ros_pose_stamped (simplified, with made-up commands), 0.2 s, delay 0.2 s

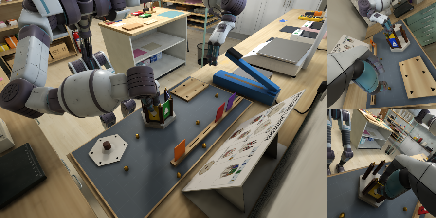R 692 -92 125, -7 8 -99, -58 81 11, 0, tips 21 47 153, 29 66 154, 5 66 154. L 739 287 204, 0 -1 -100, -27 96 0, 27, tips 22 -34 153, 30 -81 154, 6 -81 154. Base. Camera 1161 -437 610, -57 49 -66, 70 71 -7
right_pose: {position: {x: 0.6924, y: -0.0919, z: 0.1248}, orientation: {x: 0.304, y: -0.951, z: -0.050, w: 0.021}}
right_gripper: {position: 0.0000}
right_thumb: {thumb_x: 0.0211, thumb_y: 0.0469, thumb_z: 0.1528}
right_index: {index_x: 0.0290, index_y: 0.0662, index_z: 0.1542}
right_middle: {middle_x: 0.0053, middle_y: 0.0656, middle_z: 0.1544}
left_pose: {position: {x: 0.7385, y: 0.2865, z: 0.2044}, orientation: {x: 0.135, y: -0.991, z: 0.003, w: 0.001}}
left_gripper: {position: 0.0267}
left_thumb: {thumb_x: 0.0219, thumb_y: -0.0341, thumb_z: 0.1527}
left_index: {index_x: 0.0300, index_y: -0.0813, index_z: 0.1544}
left_middle: {middle_x: 0.0057, middle_y: -0.0811, middle_z: 0.1542}
base: {forward: 0.0000, left: 0.0000, turn_left: 0.000}

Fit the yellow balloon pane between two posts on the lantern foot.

right_pose: {position: {x: 0.6924, y: -0.0919, z: 0.1244}, orientation: {x: 0.304, y: -0.951, z: -0.050, w: 0.021}}
right_gripper: {position: 0.0115}
right_thumb: {thumb_x: 0.0211, thumb_y: 0.0390, thumb_z: 0.1526}
right_index: {index_x: 0.0290, index_y: 0.0743, index_z: 0.1540}
right_middle: {middle_x: 0.0051, middle_y: 0.0740, middle_z: 0.1541}
left_pose: {position: {x: 0.7385, y: 0.2865, z: 0.2043}, orientation: {x: 0.135, y: -0.991, z: 0.003, w: 0.001}}
left_thumb: {thumb_x: 0.0219, thumb_y: -0.0343, thumb_z: 0.1527}
left_index: {index_x: 0.0299, index_y: -0.0816, index_z: 0.1544}
left_middle: {middle_x: 0.0057, middle_y: -0.0808, middle_z: 0.1541}
base: {forward: -0.0001, left: -0.0001, turn_left: 0.000}
